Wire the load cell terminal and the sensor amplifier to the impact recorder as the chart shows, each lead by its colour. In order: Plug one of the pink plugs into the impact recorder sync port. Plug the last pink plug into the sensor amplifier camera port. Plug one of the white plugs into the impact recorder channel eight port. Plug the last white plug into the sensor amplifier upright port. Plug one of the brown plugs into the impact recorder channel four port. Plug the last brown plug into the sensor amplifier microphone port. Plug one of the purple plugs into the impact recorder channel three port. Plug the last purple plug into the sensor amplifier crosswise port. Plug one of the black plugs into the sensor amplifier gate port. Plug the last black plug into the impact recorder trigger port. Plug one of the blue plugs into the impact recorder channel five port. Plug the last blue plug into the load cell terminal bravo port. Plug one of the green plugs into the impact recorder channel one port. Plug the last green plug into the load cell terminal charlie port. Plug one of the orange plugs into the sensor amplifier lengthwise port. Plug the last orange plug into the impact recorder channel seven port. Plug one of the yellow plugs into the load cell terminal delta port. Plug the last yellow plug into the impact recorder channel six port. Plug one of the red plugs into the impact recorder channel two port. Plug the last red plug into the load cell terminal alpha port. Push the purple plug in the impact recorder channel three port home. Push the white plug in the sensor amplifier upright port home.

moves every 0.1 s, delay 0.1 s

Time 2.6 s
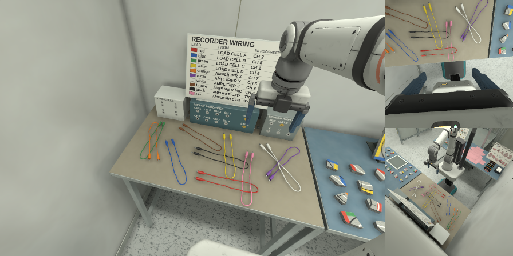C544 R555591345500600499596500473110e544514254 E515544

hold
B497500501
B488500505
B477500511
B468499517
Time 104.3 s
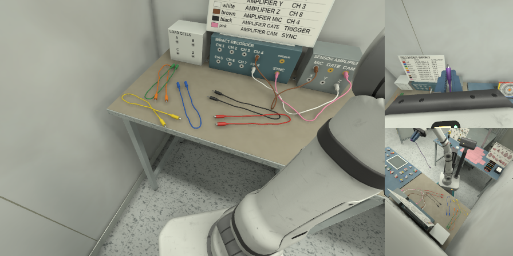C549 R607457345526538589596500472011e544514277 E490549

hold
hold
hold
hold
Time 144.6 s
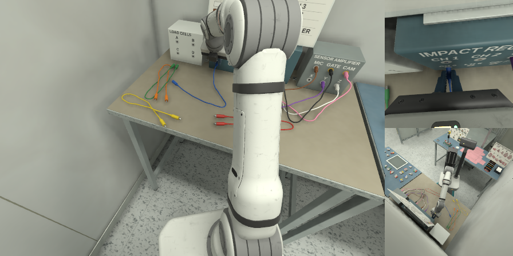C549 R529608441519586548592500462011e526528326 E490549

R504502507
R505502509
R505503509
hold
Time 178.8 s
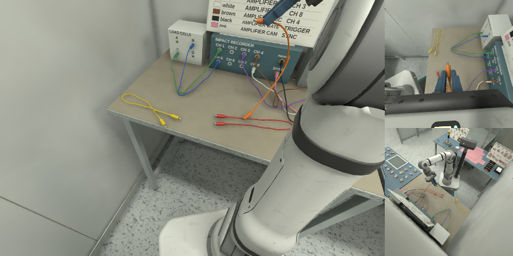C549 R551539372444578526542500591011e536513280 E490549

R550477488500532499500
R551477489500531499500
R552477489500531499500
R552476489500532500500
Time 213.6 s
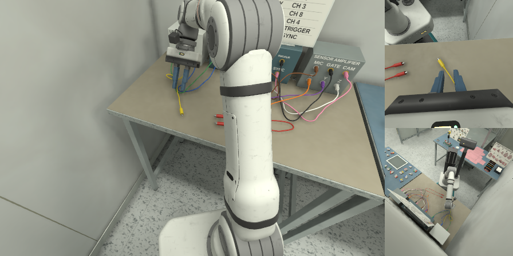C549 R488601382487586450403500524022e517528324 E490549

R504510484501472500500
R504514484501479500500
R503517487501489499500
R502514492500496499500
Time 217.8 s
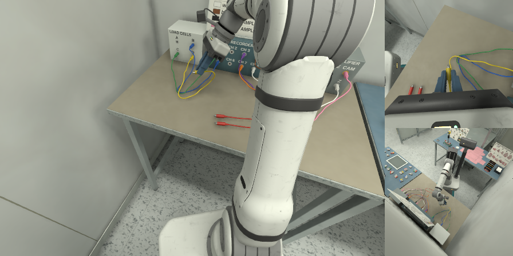C549 R507589395450587497496501600011e532519306 E490549

R511499513501533500500
R511500512500532500500
R512501513500532500500
R513501513500532500500
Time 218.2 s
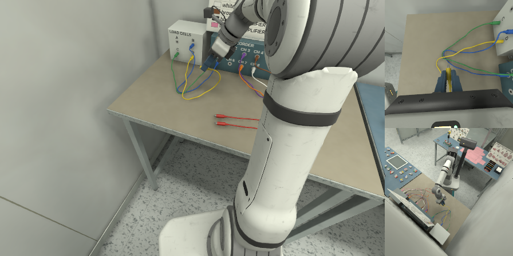C549 R512589401455587522544500590011e532516298 E490549

R513502513500532499500
R513503513500532499500
R513505513500532500500
R515506513500533500500
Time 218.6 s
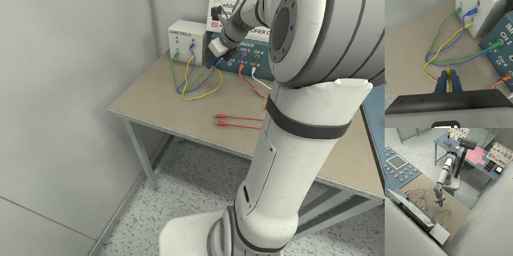C549 R518591407471587540581500559011e531515293 E490549

R516508514500533500500
R515509513500531500500
R513509511500526500500
R510508509500520500500
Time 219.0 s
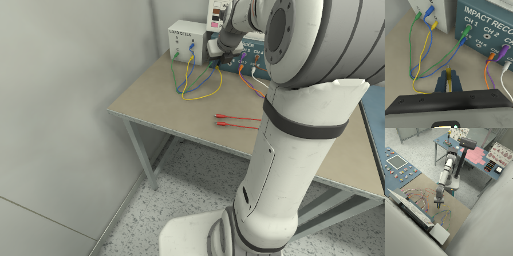C549 R525594412491587549598500518011e530515295 E490549

R509508508500517500500
R510510509500517500500
R514513512500522500500
R518518518500527500500
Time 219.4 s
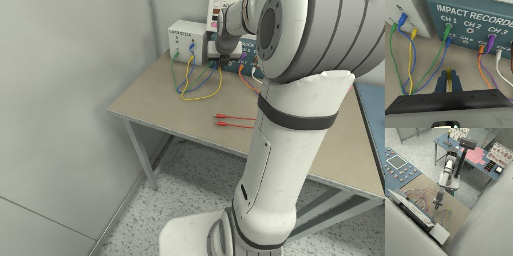C549 R529599416506587549599500489011e529517300 E490549

R519521525500524500500
R519520529500518500500
R515515526500510500500
R509510519500504500500
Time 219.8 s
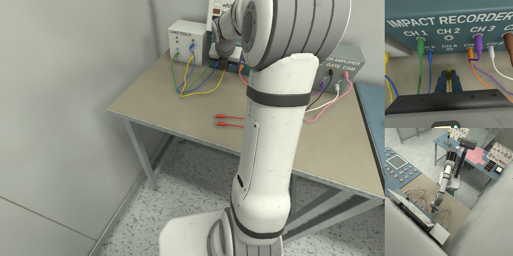C549 R537607427519587545593500463011e529522314 E490549

R504504509
hold
hold
hold
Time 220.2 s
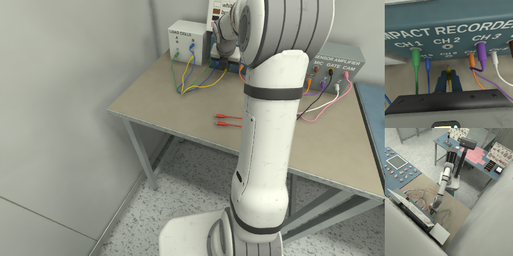C549 R538608430519587545592500462011e529523317 E490549

hold
R504499505501500500500
R508499510
R508499512
R506499510
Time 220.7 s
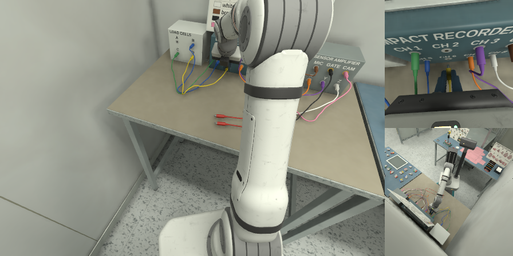C549 R540608433519587546592500462011e530524319 E490549

R504500509
R504501509
R505502510
R505502511
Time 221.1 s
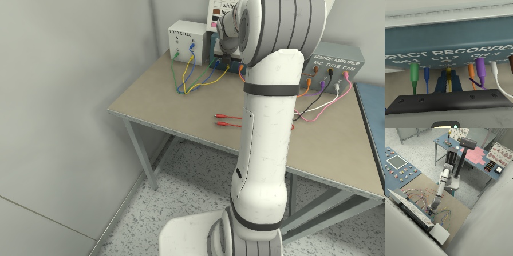C549 R542608436519587545592500462011e531526323 E490549

hold
hold
R502502502502500499500
R500501499
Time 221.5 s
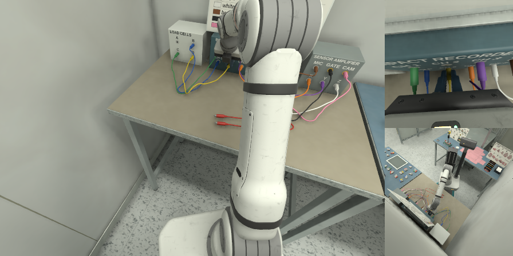C549 R542608437519587545592500462011e531526323 E490549

R500501498
hold
hold
R500501498499500500511
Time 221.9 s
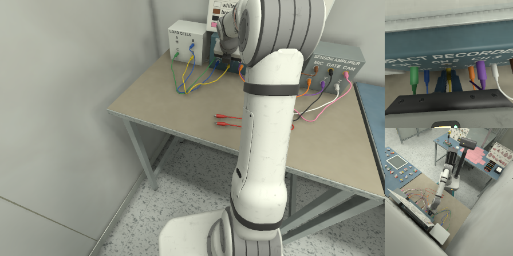C549 R542608437519586547592500462011e530526321 E490549

hold
hold
hold
hold
hold
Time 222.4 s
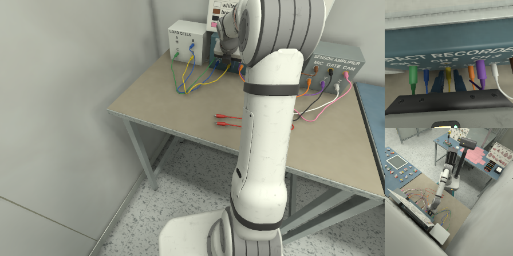C549 R542608436519586546592500462022e530526321 E490549

R498496496
R496489490
R493480480500497500500
R491473468500491500500
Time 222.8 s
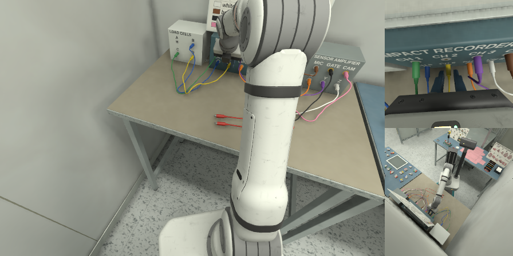C549 R540604432519586547593500463022e530523316 E490549

R491474465500486500500
R494482471500484500500
R497491478500483500500
R498493479499483500500
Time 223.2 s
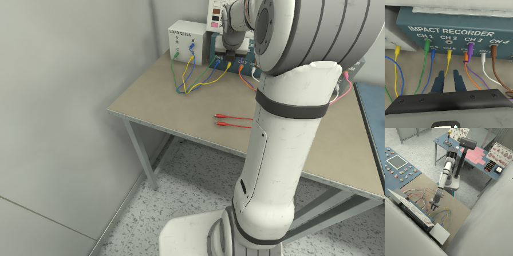C549 R537596419508586550599500486022e531517301 E490549

R498493479499484500500
R498495480500484500500
R498497481500483501500
R498498481500483500500
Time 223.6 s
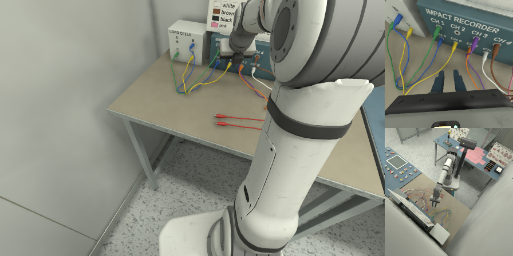C549 R536593410495586550599500511022e532515292 E490549

R498500482500483500500
R498502482500483500500
R499503483499483500500
R498503483499483500500
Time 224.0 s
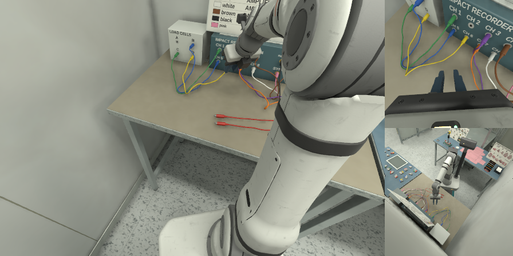C549 R535594402482586547594500535022e533514287 E490549

R498505480500480500500
R498508473500473499500
R498510467500468499500
R497510465500467500500
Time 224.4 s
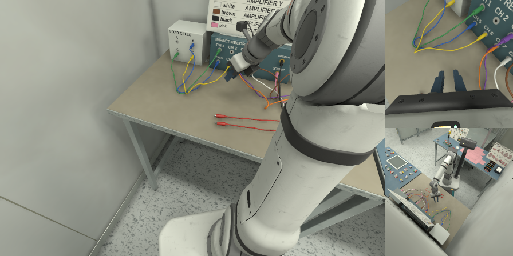C549 R534597391466587537573500568022e533513284 E490549

R497509462500467500500
R497507458499466500500
R496508457499468499500
R493513459500471499500
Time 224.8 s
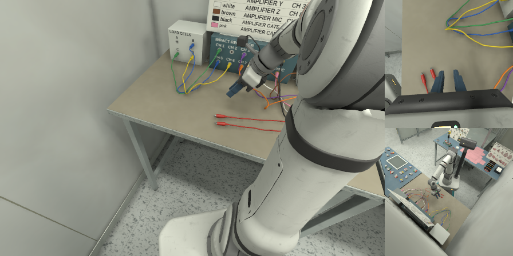C549 R533601373453586517533500595022e534513282 E490549

R490517469499478500500
R490518485499489500500
R493514496
R497507499
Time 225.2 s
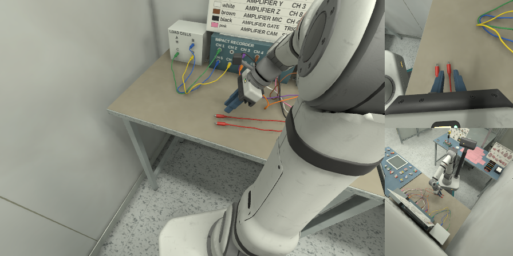C549 R529608365450586506513500599022e534513282 E490549

hold
hold
hold
R497506500
R493513501500499500500
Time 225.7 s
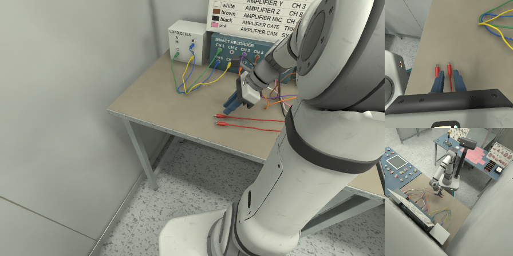C549 R528608365450587506513500599022e534513283 E490549

R493517501
R494517501
R496514500
R499510500
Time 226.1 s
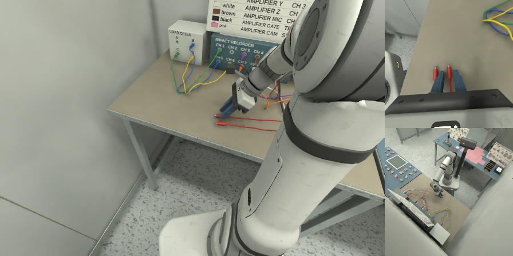C549 R525616365450587506512500599022e534514287 E490549

R500504500
hold
hold
R500502500500500500478
hold
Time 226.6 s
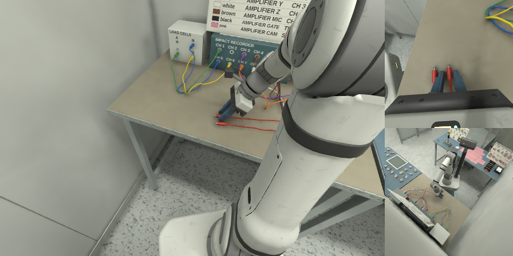C549 R525617365450586506512500599022e535514288 E490549

hold
hold
hold
hold
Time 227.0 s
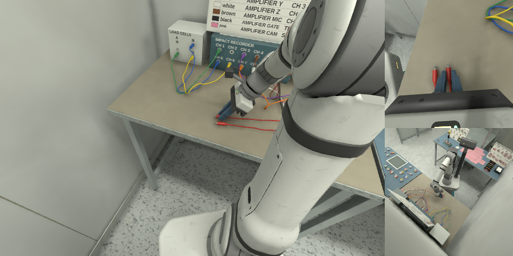C549 R525617365450586505512501599011e535514288 E490549

hold
hold
R502493501
R504482502500501499500
R506467504500504500500
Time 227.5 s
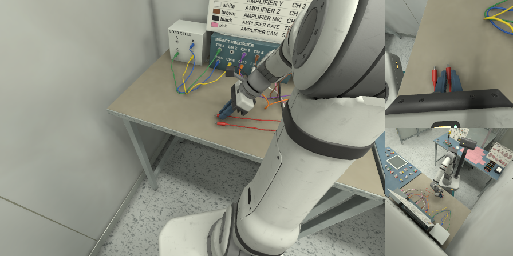C549 R526613365450587506513500599011e534514285 E490549

R507459510500510500500
R506461521500519500500
R504469531500527500500
R503477535500531501500
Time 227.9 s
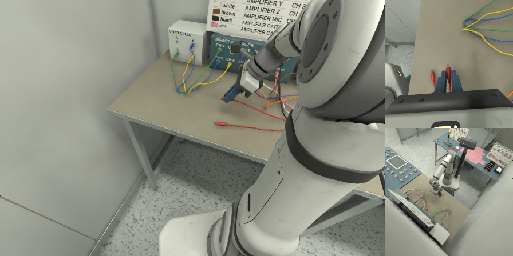C549 R529597374454587519539501592011e532513280 E490549

R502483533501532501500
R502488531501532500500
R502492530501531500500
R503495529501532501500
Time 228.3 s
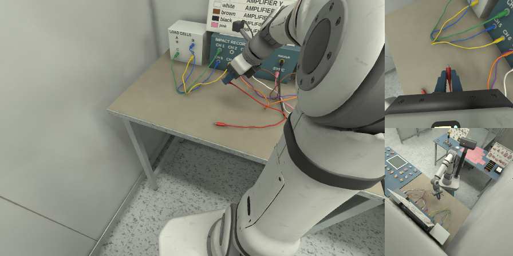C549 R530592388468587538577500564011e532513279 E490549

R503497527500531501500
R502499522500525500500
R502500517501519500500
R502499514501517500500
